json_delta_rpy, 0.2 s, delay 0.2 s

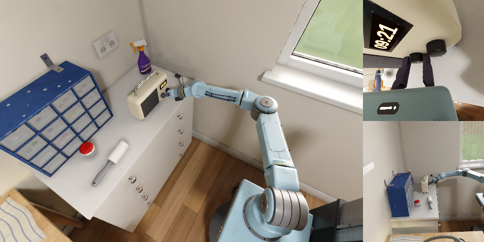R 726 -291 871, 86 32 -40, 2 -80 -60, 27. Base. Camera 265 270 1607, 32 -50 -81, -85 -52 -2

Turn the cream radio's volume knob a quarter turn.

{"arm": {"position": {"x": -0.1, "y": -0.3, "z": -1.4}, "rotation": {"roll": 6.4, "pitch": -0.4, "yaw": -0.1}, "grip": 0.31}}
